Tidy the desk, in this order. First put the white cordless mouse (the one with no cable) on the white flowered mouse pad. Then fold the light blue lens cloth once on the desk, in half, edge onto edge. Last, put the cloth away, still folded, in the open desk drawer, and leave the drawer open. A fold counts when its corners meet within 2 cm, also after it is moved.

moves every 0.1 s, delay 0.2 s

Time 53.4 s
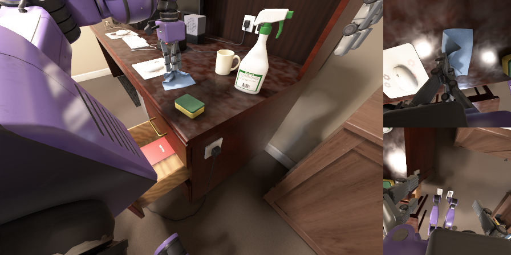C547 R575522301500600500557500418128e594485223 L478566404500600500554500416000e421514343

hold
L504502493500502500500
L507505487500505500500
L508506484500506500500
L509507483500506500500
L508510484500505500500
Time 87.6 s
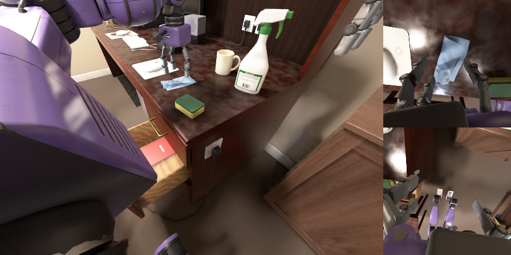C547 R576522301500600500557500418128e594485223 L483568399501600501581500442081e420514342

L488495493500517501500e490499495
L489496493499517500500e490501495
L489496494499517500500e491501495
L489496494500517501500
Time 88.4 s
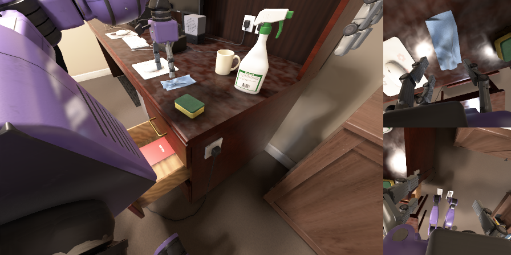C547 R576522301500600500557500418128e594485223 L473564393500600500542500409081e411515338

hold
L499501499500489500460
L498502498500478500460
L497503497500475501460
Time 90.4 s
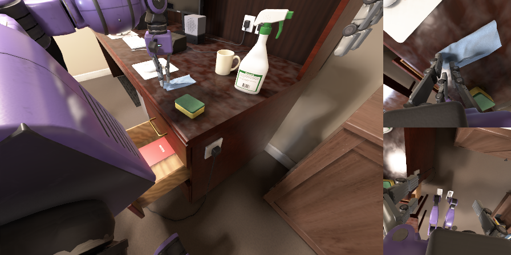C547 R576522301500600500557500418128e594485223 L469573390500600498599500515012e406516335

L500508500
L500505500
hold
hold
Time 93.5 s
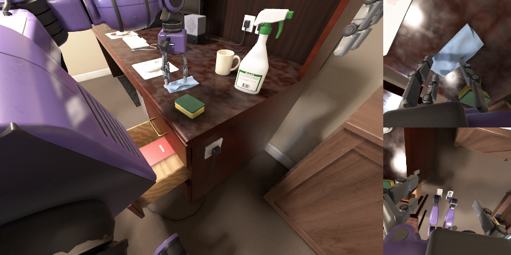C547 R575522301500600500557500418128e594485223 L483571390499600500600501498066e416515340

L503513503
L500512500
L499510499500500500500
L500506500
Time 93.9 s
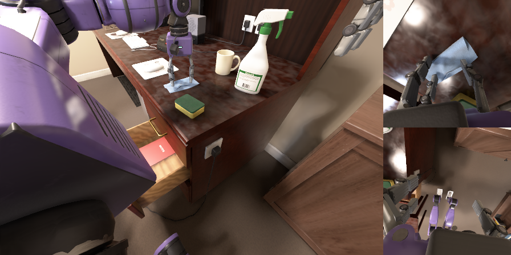C547 R576522301500600500557500418128e594485223 L487575394500600501600500506066e420514342

L500502500
hold
hold
L501502501500500500514
L503502501500499500500
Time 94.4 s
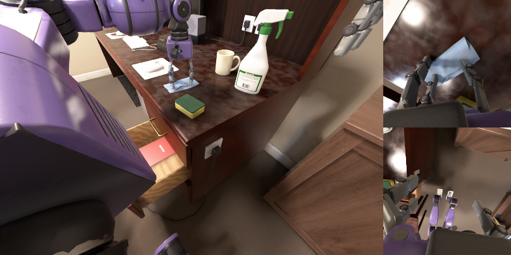C547 R576522301500600500557500418128e594485223 L487577393500600501600500506066e420515342

L506503502
L508503504501498500500
L509503504501498500500
L509503504500498500500
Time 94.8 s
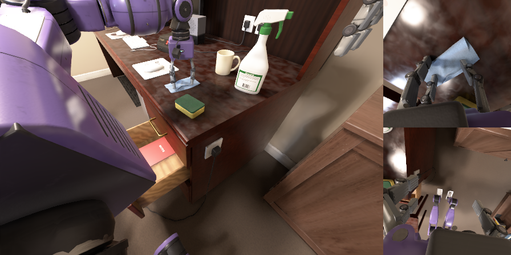C547 R576522301500600500557500418128e594485223 L489578394500600501600500507070e421514343

L509502504500498500500
L507502503
L504502502501499500500
L502502501
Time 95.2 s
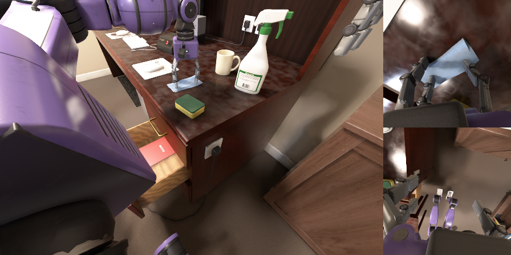C547 R576522301500600500557500418128e594485223 L492578396499600501599500510080e425514344

hold
hold
L500491501
L500481500500502499500
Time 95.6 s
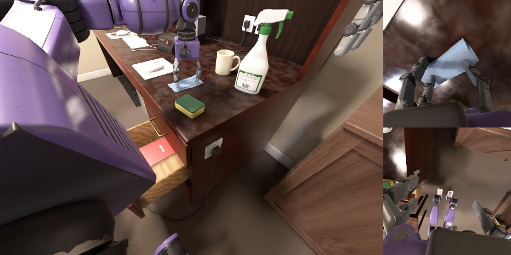C547 R576522301500600500557500418128e594485223 L493578396499600501599501511081e426514345

L498480499500512499500
L496486498500523500500
L496492498499531501500
L497495497499535501500e498497498
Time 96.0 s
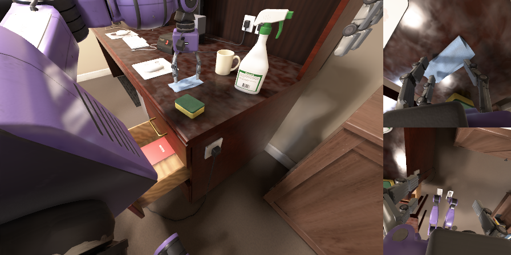C547 R576522301500600500557500418128e594485223 L493571396500600502600500498080e425514344

L496496497499536500500
L495497497499536500500
L495496497499536500500
L495497497500536500500
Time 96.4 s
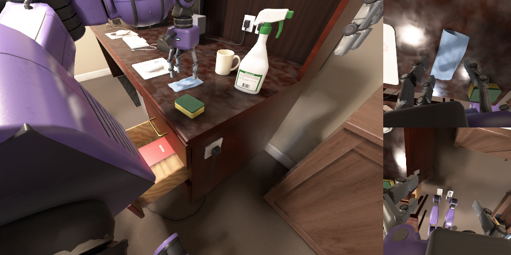C547 R575522301500600500557500418128e594485223 L491569394500600500586500448081e424513344

L496496498500536500500
L496496497500536500500
L496496497500536500500
L495497497500536500500
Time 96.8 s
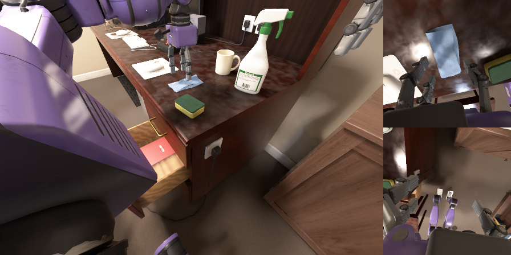C547 R575522301500600500557500418128e594485223 L489567393500600500546500411080e422514343

L495496497500536500500e496498498
L495496497500536500500
L496496497500536500500
L496497497500536500500
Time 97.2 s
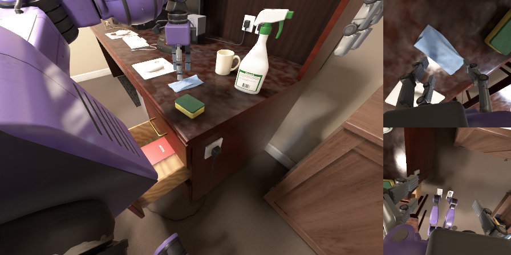C547 R576522301500600500557500418128e594485223 L487566392500600500492500400080e420515342

L495497497500536501500
L495496498500536500500
L496496498500536500500
L496496497500533500500e497498498
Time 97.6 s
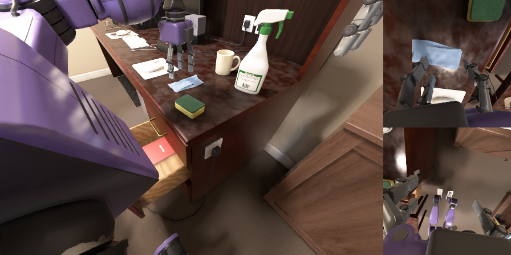C547 R576522301500600500557500418128e594485223 L485564390500600500441500420080e418515341

L497498498500521500500
hold
hold
hold
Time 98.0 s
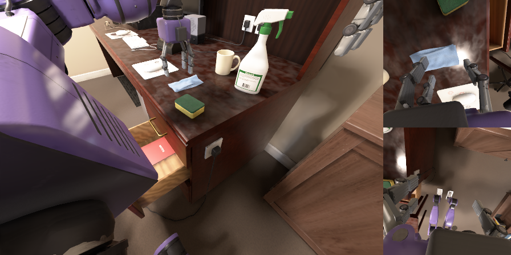C547 R576522301500600500557500418128e594485223 L483563390500600500415500448080e416515340

L500510500500500500460
L499520499500501500500
L499525499
L499523499500501500500
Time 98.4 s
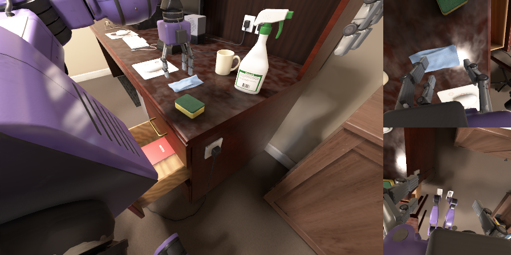C547 R575522301500600500557500418128e594485223 L483566389500600500414500449080e416515340

L499518499
L499513500500501500500
L499510500
L499508500
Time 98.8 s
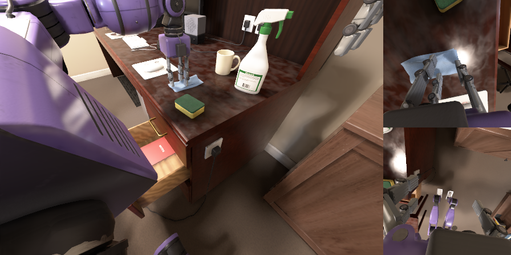C547 R575522301500600500557500418128e594485223 L483574389500600500413500450041e415516340

L500505500
hold
hold
L500503500500500500490
L500504500500500500490
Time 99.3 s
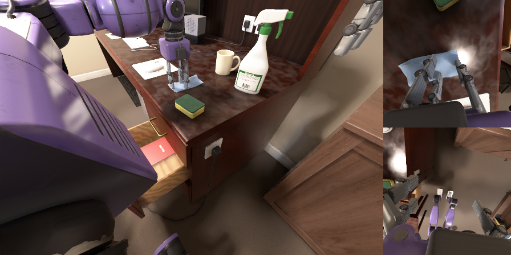C547 R576522301500600500557500418128e594485223 L483577389500600500413500450041e414516340

L500505500500500500490
hold
L500506500
L500506501500501500490
L500507501500501500490
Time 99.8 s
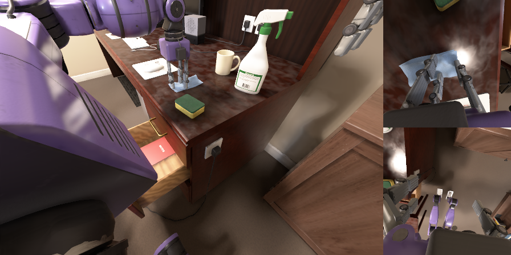C547 R576522301500600500557500418128e594485223 L483577389500600500413500450032e414516340

L500507500500500500490
hold
hold
L499507501500500501490
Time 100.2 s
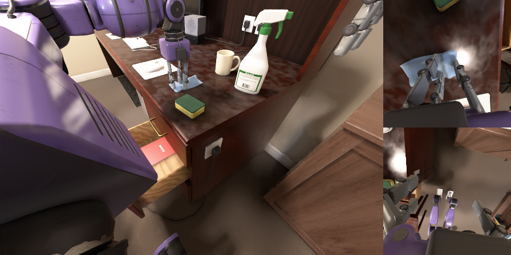C547 R576522301500600500557500418128e594485223 L483577389500600500413500451031e415516340

L499507501500500501490
L500506501500500500493
L499506500500500500494
hold
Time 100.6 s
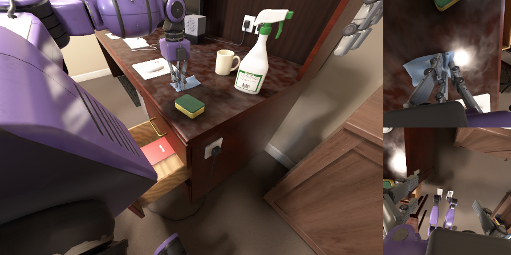C547 R576522301500600500557500418128e594485223 L483577389500600500413500451012e415516340

hold
R500500501 L499504500
R499495501e502504503 L499499500e499501500
R499486500e503505507 L499491500500500500500e498500501
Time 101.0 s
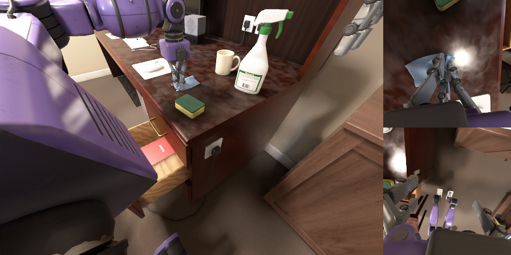C547 R576522301500600500557500418128e594485223 L483578389500600500413500451003e414516340

R499479499e502500508 L500481500500500500495e498497501
R499474499500500499500e499494507 L500474500500500500500e499492502
R500473500e496490506 L500472500e500487501
R501479500500500500500e497488504 L500478500500500500500e500485500
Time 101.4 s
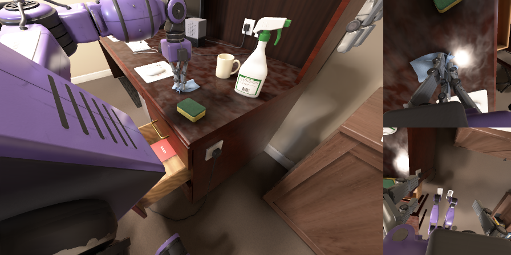C547 R576521302500600500557500418128e596491226 L484578390500600500413500451002e415521341

R501481500e497488503 L500480500e500484500
R501481501e496487503 L500481501e501485500
R500484501e497488502 L500483500e501488501
R500487500e498487501 L500486500e501489501
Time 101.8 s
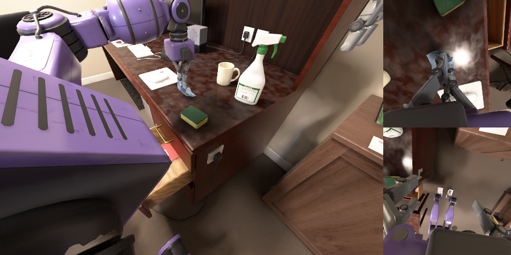C547 R580521304500600501557501418128e598498230 L487578392501600500413501451000e418527344

R501492501e498489499 L501491500e501492502
Le501501501
Re500500500 Le501506501
L500500501500500500500
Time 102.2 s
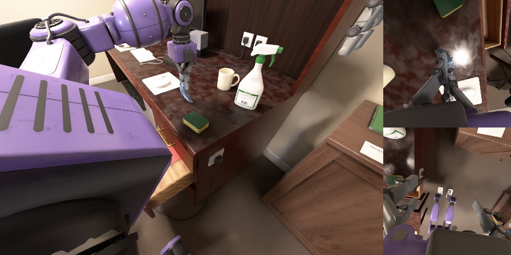C547 R582524306500600501557500418128e598500232 L489581393500600500413500451000e421529345

hold
R500499499
L496496494
L483487481501498498500
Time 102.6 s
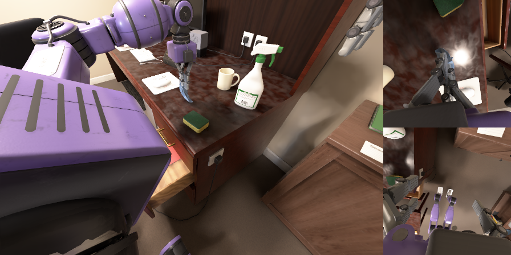C547 R582523306500600501557500418128e598499232 L489580393500600500413500451000e421531345

L470480471502496496500e465522481
L463479467502495496500e459509474
R499500500500500500500 L463481465502495497500e459501471
R501501500 L464489464501496497500e457499466
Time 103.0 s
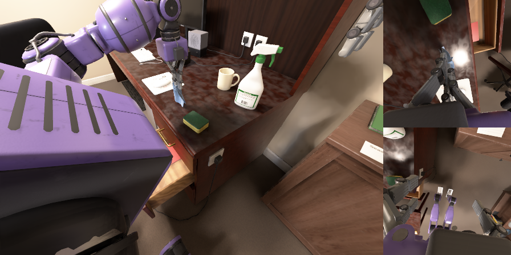C547 R582524306500600501557500418128e598500232 L480575384504600503415505447000e412538341

Re500501500 L463498463500498497500e456496459
R499498500500500500500 L463506463500500496500e457491453
L463513463499500496500e459495448
L465518465499500496500e464508447
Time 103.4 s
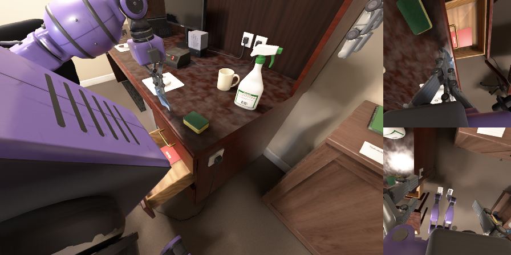C547 R582524306500600500557500418128e598500232 L464572369510599506418511444000e393538325

L470525467499500496500e472521450
Re500500500 L479534469499500496500e479524454
L487543473498500497500
L497547480498500498500
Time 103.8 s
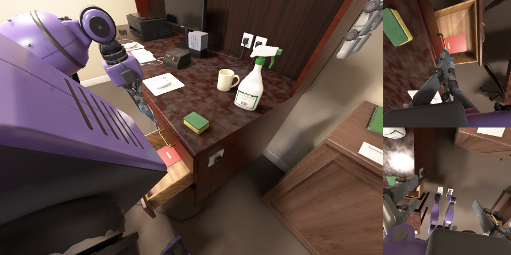C547 R582525306500600500557500418128e598500232 L451582354516598506419517444000e378543302

L504549484499500498500
L506550485499500498500
L507549486499500498500
L508550488499500498500e503526486
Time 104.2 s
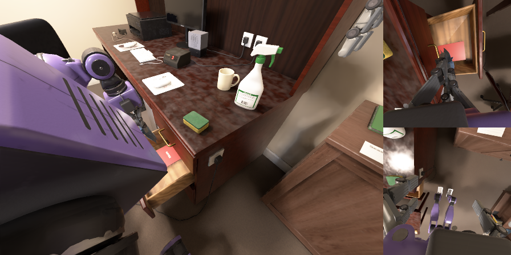C547 R582524306500600500557500418128e598500232 L450602345520598504420519443000e374552288

L509550489e504528487
L510550490500500499500
L511550493501499499500
L512550495
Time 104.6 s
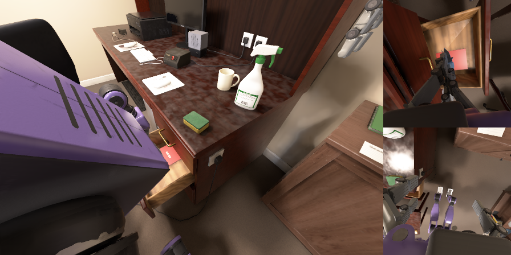C547 R582524306500600500557500418128e598500232 L454625339522597503420520443000e376564282

L513550496502500500500e512530494
L514550497e514532494
L514549498501500499500e515530495
L513548498502500499500e516527495
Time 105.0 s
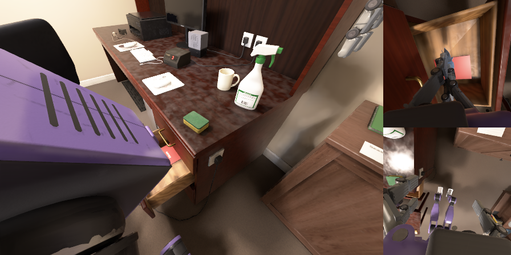C547 R582524306500600500557500418128e598500232 L459648337523597505421522443000e380576280

L512546498e516525496
L510541497e515523495
L506536496501499501500
R500500500 L497531493500500505500
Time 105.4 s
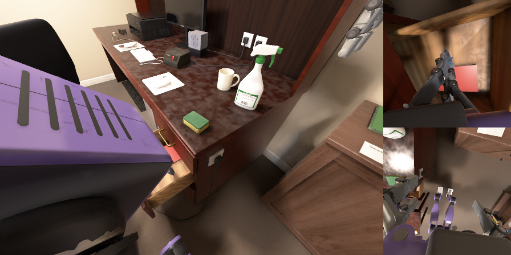C547 R582524306500600500557500418128e598500232 L465669337524597507421523444000e388588279

L489527491499500508500
L483525488498500510500
L481523486498500510500e504506496
L481522486498500509500e504505495
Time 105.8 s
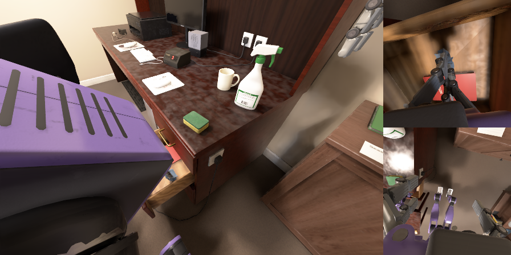C547 R582524306500600500557500418128e598500232 L463682333515599506419516443000e392594278

L481521487497500508500e503504497
L482521488497500506500e502503498
L486520491497500504500e503504498
L493517495
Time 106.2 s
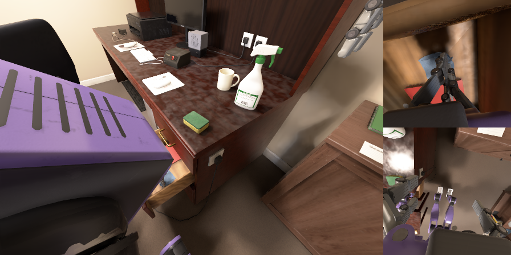C547 R582524306500600500557500418128e598500232 L455692327503600502418503443000e394596276

L498512499
hold
L500502499
hold
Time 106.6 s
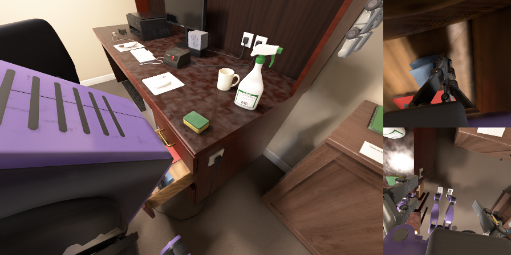C547 R582524306500600500557500418128e598500232 L452698325500600500418500443000e395598276

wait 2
L500501500500500500540
L500500500500500500540
L500500500500500500540
L500500500500500500540
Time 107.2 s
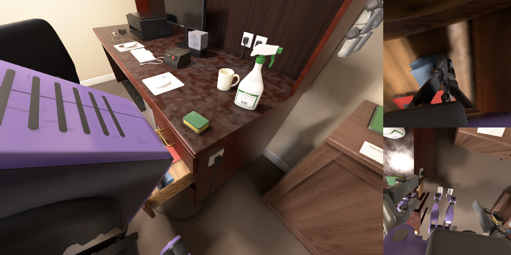C547 R582524306500600500557500418128e598500232 L452698325500600500418500443000e395598276

L500500500500500500540
L499502499500500501525
hold
hold
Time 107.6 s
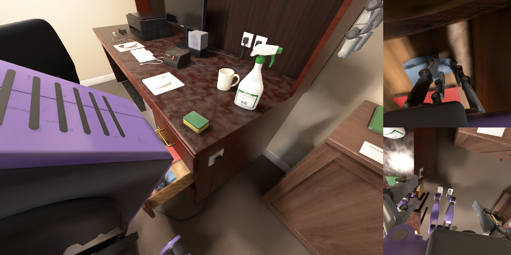C547 R582524306500600500557500418128e598500232 L452697325500600500418500443037e395598276

L500502500499500500500
hold
hold
L501491500
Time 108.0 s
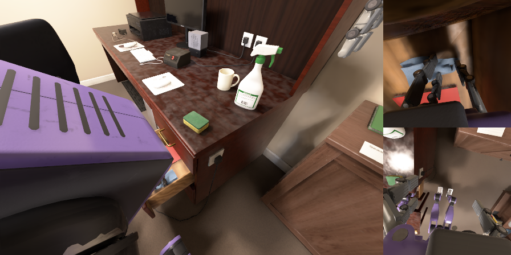C547 R582524306500600500557500418128e598500232 L452698325500600500418500443043e395598276

L503479501
L504467504e492490503
L504459505
L502454506
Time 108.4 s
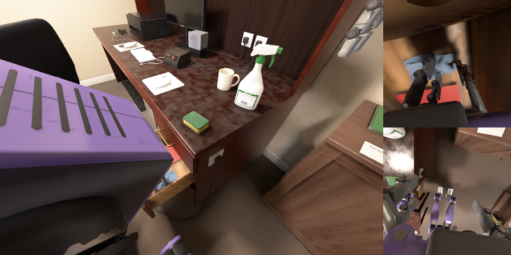C547 R582524306500600500557500418128e598500232 L452693325500600500418500443044e393596276

L499452508e487481510
L498451511e488481510
L497451512e489479512
L496451512e490478513
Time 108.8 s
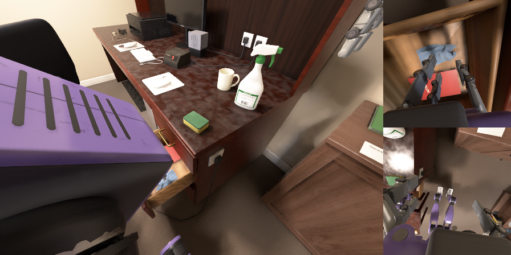C547 R582524306500600500557500418128e598500232 L453674328500600500418500443044e388589279

L496455511e491480512
L497472507
hold
hold
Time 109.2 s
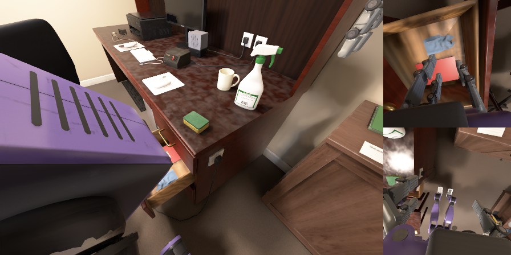C547 R582524306500600500557500418128e598500232 L451653333500600500418500443044e384580284

hold
hold
hold
hold
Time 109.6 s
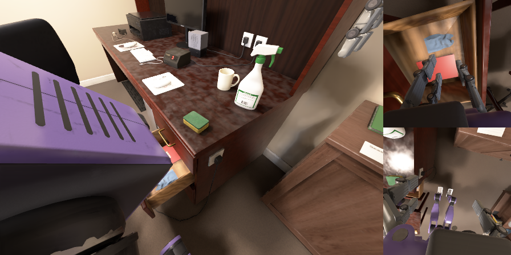C547 R582524306500600500557500418128e598500232 L451650334500600500418500443044e383579285

hold
hold
hold
hold
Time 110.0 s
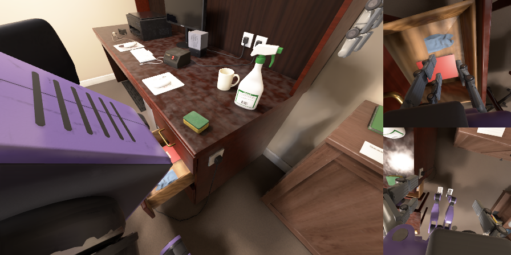C547 R582524306500600500557500418128e598500232 L451650334500600500418500443044e383579285

hold
